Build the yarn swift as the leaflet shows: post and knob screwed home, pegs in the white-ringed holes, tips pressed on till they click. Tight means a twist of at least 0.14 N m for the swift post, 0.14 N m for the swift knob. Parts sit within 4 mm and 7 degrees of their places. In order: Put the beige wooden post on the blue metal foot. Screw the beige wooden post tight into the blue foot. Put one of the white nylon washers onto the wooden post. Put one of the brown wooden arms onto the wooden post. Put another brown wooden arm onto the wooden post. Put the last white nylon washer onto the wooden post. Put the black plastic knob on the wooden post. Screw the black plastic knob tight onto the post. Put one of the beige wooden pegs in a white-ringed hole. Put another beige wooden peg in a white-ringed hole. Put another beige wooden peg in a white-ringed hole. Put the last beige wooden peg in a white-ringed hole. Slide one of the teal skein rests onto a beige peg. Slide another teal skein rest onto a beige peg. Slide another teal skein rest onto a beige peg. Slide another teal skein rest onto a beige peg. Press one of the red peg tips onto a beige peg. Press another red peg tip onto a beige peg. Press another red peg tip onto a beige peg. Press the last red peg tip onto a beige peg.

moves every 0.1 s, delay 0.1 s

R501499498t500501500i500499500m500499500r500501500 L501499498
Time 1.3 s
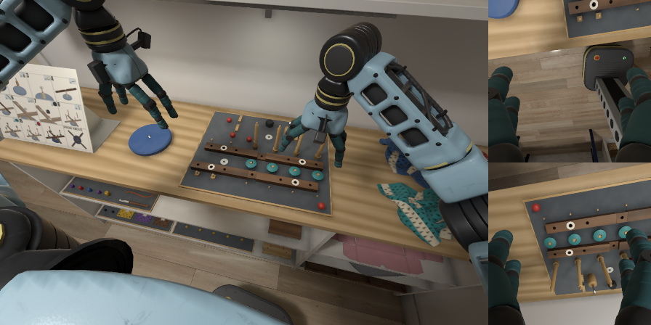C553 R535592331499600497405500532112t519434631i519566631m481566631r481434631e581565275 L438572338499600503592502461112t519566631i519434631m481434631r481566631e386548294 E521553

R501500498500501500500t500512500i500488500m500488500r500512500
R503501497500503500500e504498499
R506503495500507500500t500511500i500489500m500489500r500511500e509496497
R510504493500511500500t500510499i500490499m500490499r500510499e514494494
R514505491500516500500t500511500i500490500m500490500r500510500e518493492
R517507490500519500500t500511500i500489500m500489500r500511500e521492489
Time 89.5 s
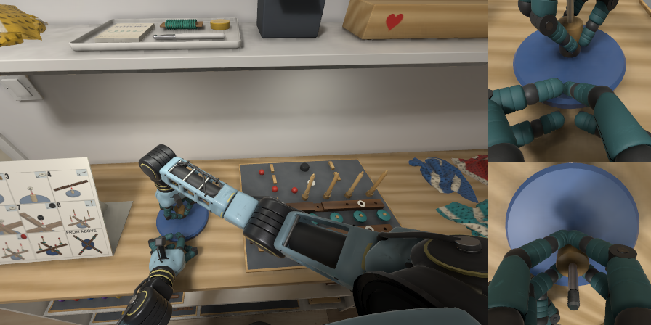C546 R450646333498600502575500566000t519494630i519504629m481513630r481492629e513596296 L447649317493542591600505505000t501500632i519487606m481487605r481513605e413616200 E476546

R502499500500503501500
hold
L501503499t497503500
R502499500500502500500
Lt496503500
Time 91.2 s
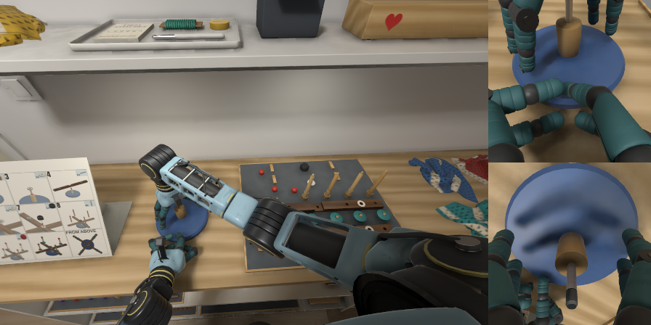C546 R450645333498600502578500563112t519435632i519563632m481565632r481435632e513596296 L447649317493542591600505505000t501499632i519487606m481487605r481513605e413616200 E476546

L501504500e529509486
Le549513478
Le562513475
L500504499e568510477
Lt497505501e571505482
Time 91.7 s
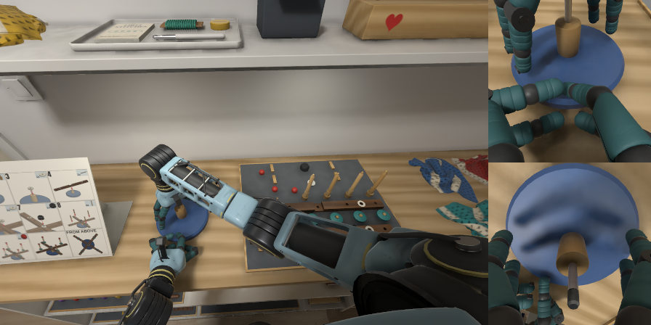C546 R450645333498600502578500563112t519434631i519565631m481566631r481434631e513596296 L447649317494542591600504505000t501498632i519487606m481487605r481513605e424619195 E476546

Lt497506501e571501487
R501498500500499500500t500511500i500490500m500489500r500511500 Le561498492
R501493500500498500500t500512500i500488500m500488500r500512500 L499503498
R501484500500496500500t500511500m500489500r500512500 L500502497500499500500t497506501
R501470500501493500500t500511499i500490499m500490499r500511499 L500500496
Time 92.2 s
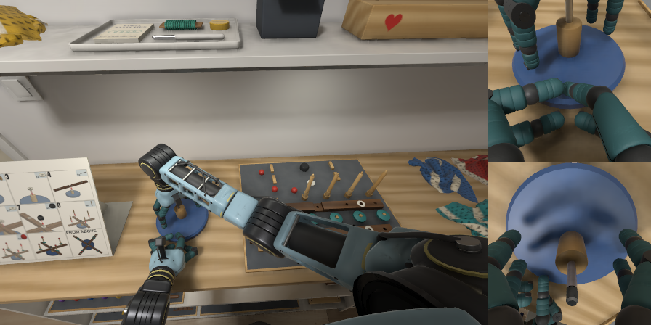C546 R450645333498600502577500564096t519444631i519556632m481557632r481443631e513596296 L446649317494542591600504505000t501499632i519487606m481487605r481513605e446620190 E476546

R501459500501490500500t500511498i500490499m500490499r500511499e502488514 L501498495501499500500t497506501
R501453500501487500500t500512494i500489497m500489498r500512495 L501496494502499500500
R502456501500484500500t500515486i500488489m500489490r500513488e504480521 L501494494t497503500
R503466501500481500500t500516483i500484484m500485485r500517483 L501493494503500500500t498500499
R506477502500479499500t500513486i500485484m500485483r500514485 L501493494503500500500t500497498
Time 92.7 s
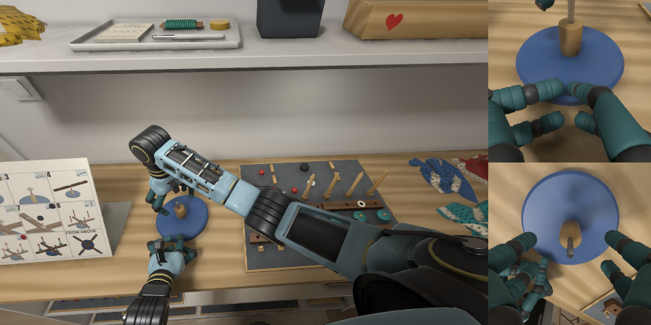C546 R452632332497600503567500574066t519461625i519543629m481543629r481458627e516594299 L449650314492540591600504507001t500505634i519487606m481487605r481513605e454620186 E476546

R510485504500477499500t500505494i500488487m500487486r500511488 L501493494503500500500t501498499
R514489506500476499500t500503497i500495495m500495494r500504495e512495513 L501493494503500500500t501497499
R519490508500476500500t500501498i500497496m500497496r500502497 L501494493503500501500
R524492510499475500500t500501499i500499500m500499500r500501500 L501495493503500501500t500498499
R528493512499475500500t500503499i500495498m500494498r500505498 L501496494504500501500
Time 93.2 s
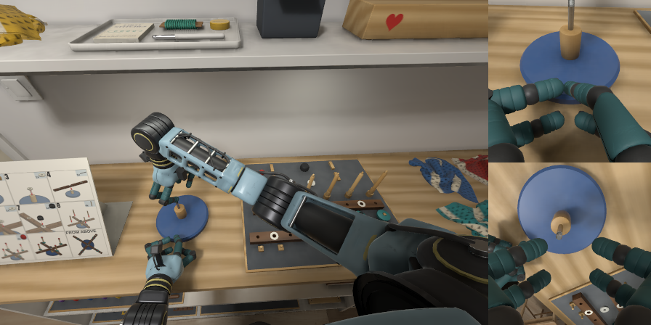C546 R457625335497600502539499592037t519474611i519527612m481528612r481473611e520591305 L449647311492537593600504508000t501500633i519487606m481487605r481513605e455619183 E476546

R531493513499475500500t500501499i500499499m500498499r500502499e530497518 L501496494504500500500
R534494515500475500500t500503499i500495498m500495498r500505498e536492522 L501496494504499500500
R538494517500475500500t500499500i500502499m500501499r500498500e542487525 L500496494504499500500
R541495519500475500500i500502500e545483525 L501497493504500500500
R544495520499476499500e547481523 L501497493504500501500
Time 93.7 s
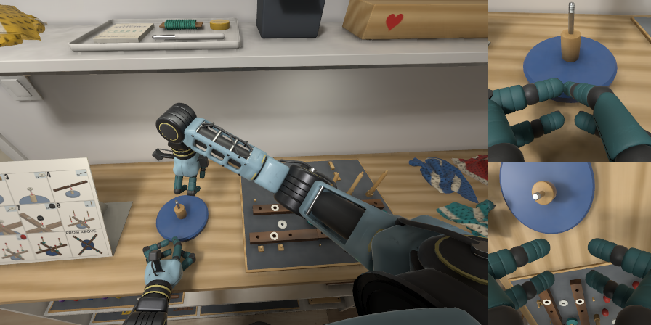C546 R469623342496600501506499600033t519475610i519524610m481524610r481476610e532590312 L449645309491532594600504508000t501500632i519487606m481487605r481513605e456618180 E476546

R546495520499476499500m500502500e548478521 L501497493504500501500
R547495520499476499500m500501500e548479517 L501497493505500500500
R549496520499475500500 L501497493505500500500
R549497520499475500500 L501496493505500500500
R549497520499475500500 L500497493504500500500
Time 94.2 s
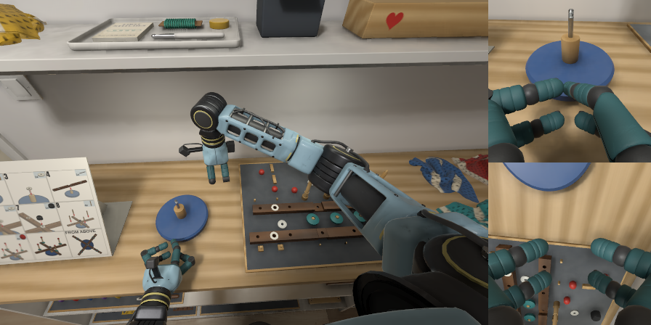C546 R486621351496600500474499596036t519474611i519526611m481526610r481474610e550582319 L449644307491526596600504508000t501500632i519487606m481487605r481513605e457616177 E476546

R548497520500475500500 L500497494504500500500
R548498520500476500500 L500497494504500501500
R547499519500476499500 L500497494504500501500
R547499518500476499500 L500497493504500501500
R547499518500475499500 L500498493504500500500
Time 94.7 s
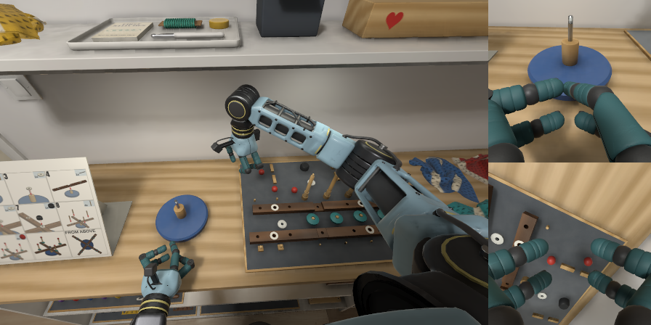C546 R502620359496600498446499584036t519474611i519526611m481526610r481474610e565579319 L449642305491522597600504508000t501500632i519487606m481487605r481513605e458614174 E476546

R548499519500476500500 L500498493504500500500
R549500521500476500500e530488493 L500498493504500500500
R551501522500476500500 L501498493504500500500
R553502523500476499500 L501498493505500500500
R554503523500476499500 L500498493505500500500
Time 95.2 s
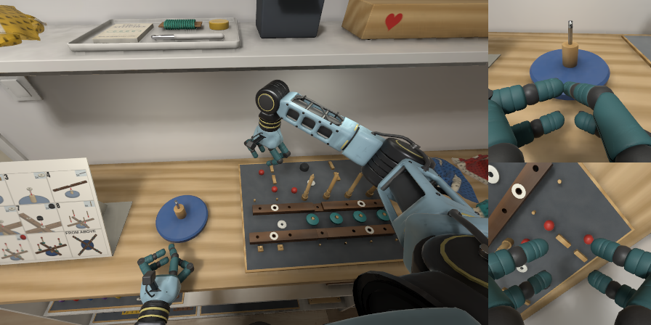C546 R522621368497600497420499560036t519474611i519526611m481526610r481474610e577576317 L450642302491516598600504508000t501500632i519487606m481487605r481513605e459613172 E476546

R554504521501476499500 L500498493504500500500
R554505519501476500500 L500498493504500500500
R552505515501477500500 L500499493504500500500
R550505511500477500500 L500499493505500500500
R546507507500478499500 L500499492504500500500
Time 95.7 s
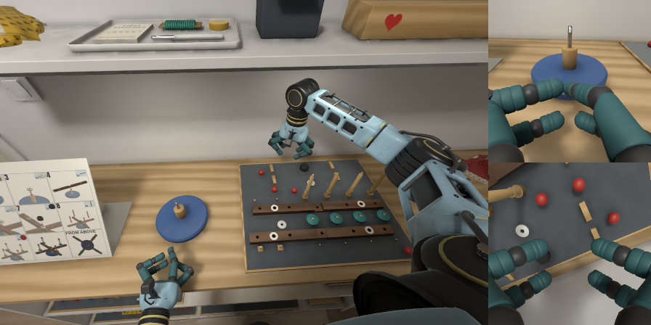C546 R541620379498600496406499533036t519474611i519526611m481526610r481474610e586570315 L449638303492511599600503508000t501500632i519487606m481487605r481513605e458608174 E476546

R542512503500480499500 L500499492504500500500
R539519500501483499500 L500499493504499501500
R537529498501485499500 L500499493504499501500
R534536497501487500500 L500499493504500500500
R530540497500489500500 L500499493504500500500
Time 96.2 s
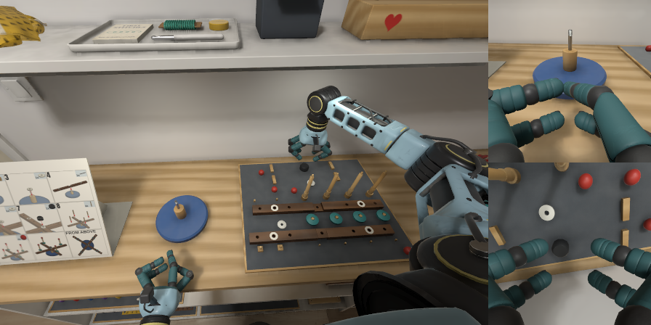C546 R556627380499600496400499509036t519474611i519526611m481526610r481474610e593569311 L449637301491506599600504509000t501500632i519487606m481487605r481513605e460607172 E476546

R525537497500491500500 L500500494504500500500
R518529497500493500500
R511520498 L500500497
hold
R502504498501499499500
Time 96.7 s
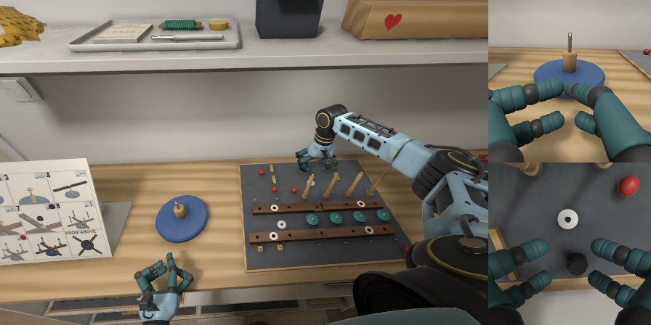C546 R564639379499600496400499498036t519474611i519526611m481526610r481474610e595571308 L449637299491502600600503509000t501500632i519487606m481487605r481513605e460606172 E476546

hold
hold
R500499499500500500500
hold
hold
hold
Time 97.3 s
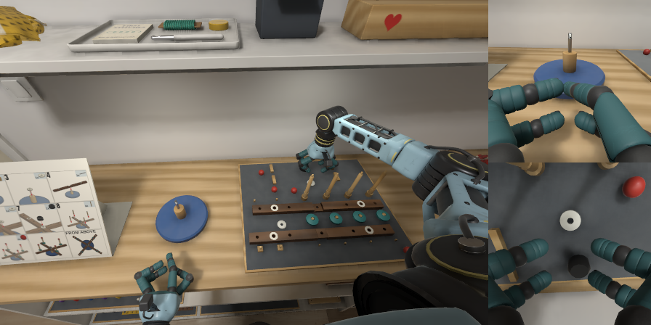C546 R564640379500600496400500497036t519474611i519526611m481526610r481474610e596571308 L449637299491502600600503509000t501500632i519487606m481487605r481513605e460606172 E476546

hold
hold
R498499498 L499500498
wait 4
R499501499 L499499499
R499503499
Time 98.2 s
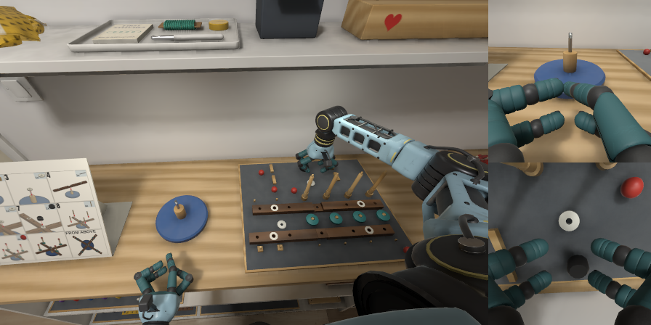C546 R564640379500600496400500497036t519474611i519526611m481526610r481474610e596571308 L449637299491502600600503509000t501500632i519487606m481487605r481513605e460606171 E476546

R499508498
R499512498
R499517498
R499520498
R499522498
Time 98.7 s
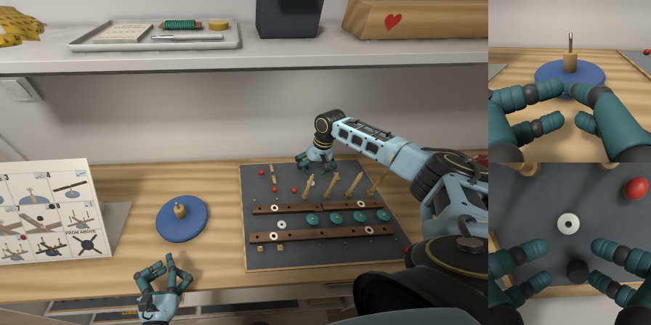C546 R564643379500600496400500497036t519474611i519526611m481526610r481474610e595573308 L449637299491502600600503509000t501500632i519487606m481487605r481513605e460606171 E476546

R499523498
R499521498501500500500
R499519498
R499515498
R500510498
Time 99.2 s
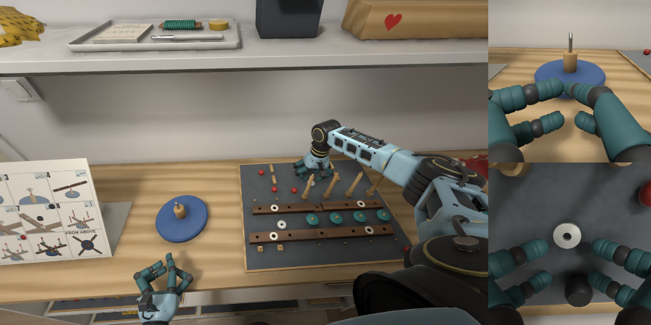C546 R564651379500600496400499497036t519474611i519526611m481526610r481474610e593576308 L449637299491502600600503509000t501500632i519487606m481487605r481513605e460606171 E476546

hold
hold
hold
hold
hold
R501501499
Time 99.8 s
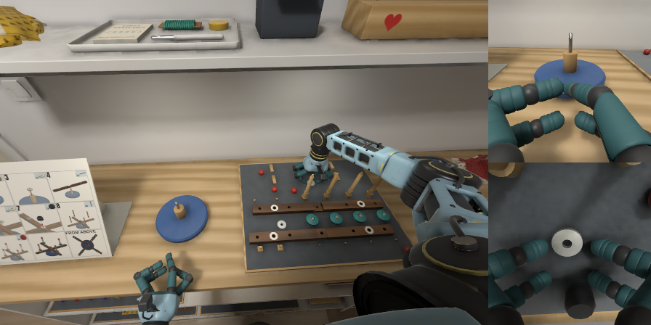C546 R564655379500600497400499497036t519474611i519526611m481526610r481474610e592577308 L449637299491502600600503509000t501500632i519487606m481487605r481513605e460606171 E476546

R502502500
hold
R501502500
R500501499
hold
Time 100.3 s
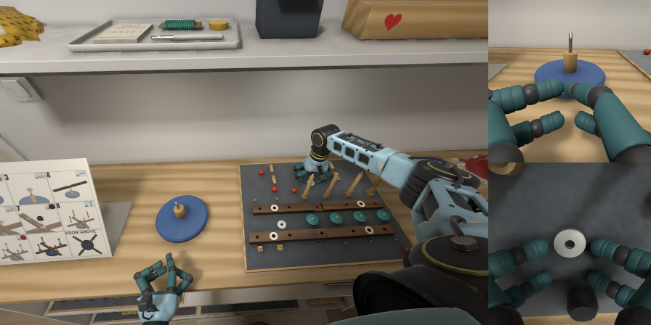C546 R564656379500600497400499497036t519474611i519526611m481526610r481474610e592577308 L449637299491502600600503509000t501500632i519487606m481487605r481513605e460606171 E476546

R499501499
hold
hold
R499500499
hold
Rt500499500
hold
R500500499
hold
hold
Rt500504499i500497499m500496499r500504499
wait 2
Rt500506499i500496499m500494499r500506499
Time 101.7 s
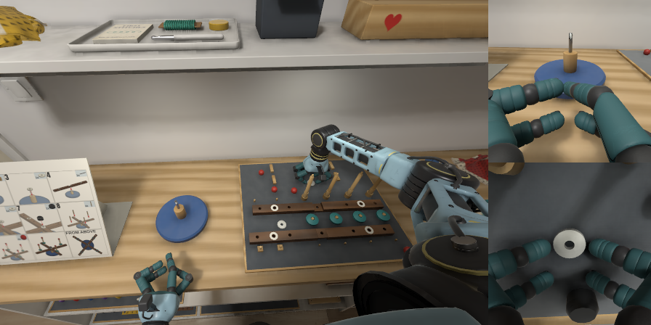C546 R564656379500600497400499497031t519477610i519524610m481523610r481477610e592577308 L449637299491502600600503509000t501500632i519487606m481487605r481513605e460606172 E476546

Ri500495500
Rt500505500i500495500m500495500r500505500
R500500499t500505500i500495500m500495500r500505500
Rt500499500i500500499m500495500r500505500
Rm500495500r500505500
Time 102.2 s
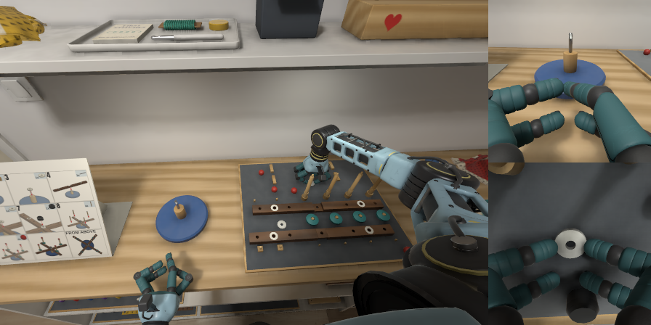C546 R564656379500600497400499497021t519483610i519520610m481517609r481483609e592577308 L449637299491502600600503509000t501500632i519487606m481487605r481513605e460606171 E476546

Ri500501499m500495500r500505500
Rm500495500r500505500
Rm500495500r500505500
Rm500495500r500505500
R499500498m500495500r500505500
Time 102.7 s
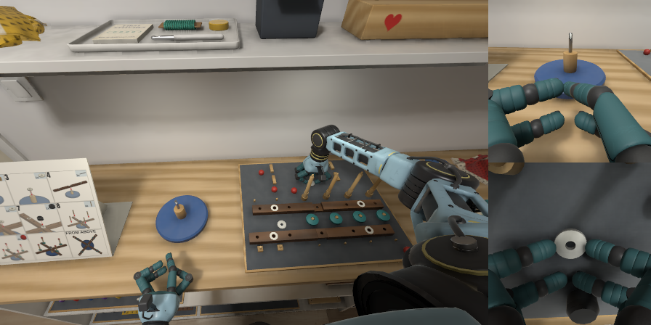C546 R564656379500600497400499497024t519481609i519521609m481510609r481490609e592577308 L449637299491502600600503509000t501500632i519487606m481487605r481513605e460606172 E476546

Rm500495500r500505500
Rt500502499i500497499m500499498r500501498
Rt500503499i500495498m500498497r500502497
hold
Rt500503499m500497498r500503498
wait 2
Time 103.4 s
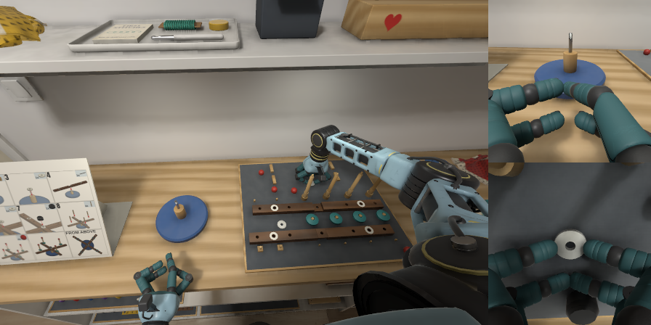C546 R564656379500600497400500497020t519482608i519519608m481506608r481494608e592577308 L449637299491502600600503509000t501500632i519487606m481487605r481513605e460606172 E476546

R500497499
R500495500i500497499
R500492500
R500489499i500497499m500497498r500503498
R499487498
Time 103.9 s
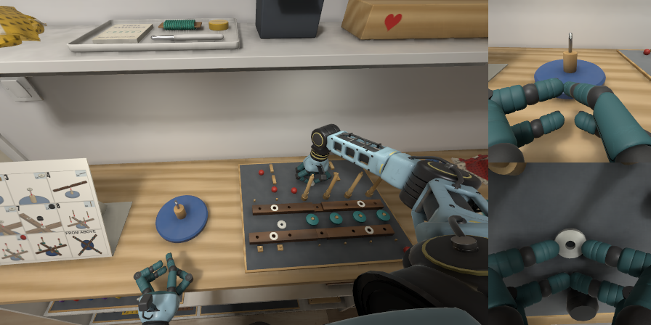C546 R565659377500600497400500497018t519484608i519518608m481506608r481494608e593580306 L450640296490502600599503509000t501500632i519487606m481487605r481513605e462609168 E476546

R500486498t500502499
R500486499
R500486499
R499486499
R499486499
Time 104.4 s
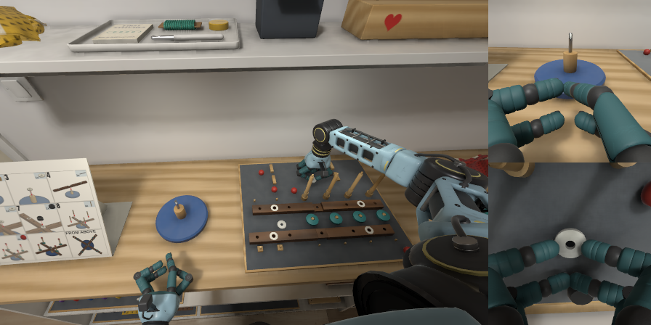C546 R564650379500600497400500497018t519484608i519518608m481506608r481494608e594575307 L449637299491502600600503509000t501500632i519487606m481487605r481513605e460606171 E476546

hold
hold
R500497499
hold
hold
R499494499
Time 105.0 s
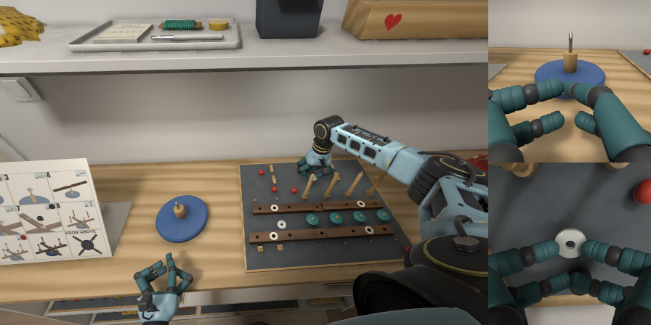C546 R564648379500600497400499497018t519484608i519518608m481506608r481494608e595574307 L449637299491502600600503509000t501500632i519487606m481487605r481513605e460606171 E476546

R499488500
R499476501
R498467501
R495461501500502500500
R489459501500504500500
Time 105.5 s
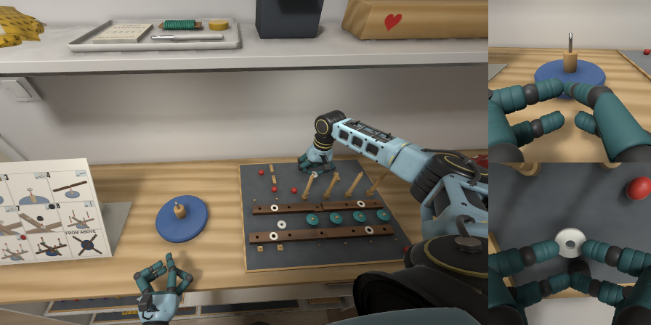C546 R564642379500600497400499497017t519484608i519518608m481506608r481494608e595572307 L449637299491502600600503509000t501500632i519487606m481487605r481513605e460606171 E476546

R476461501500506500500
R462465502500508500500
R449472502500509500500
R442479502500510500500
R442486501500510500500
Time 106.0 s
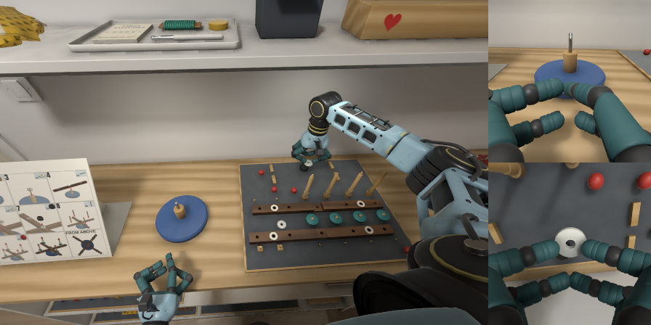C546 R555628380499600497400499505017t519484608i519518608m481506608r481494608e592571311 L448637299491502600600503509000t501500632i519487606m481487605r481513605e460606172 E476546

R445492499500510500500
R448496498500510500500
R449499496500510500500
R448499494500510500500
R448499491500509500500e470503511
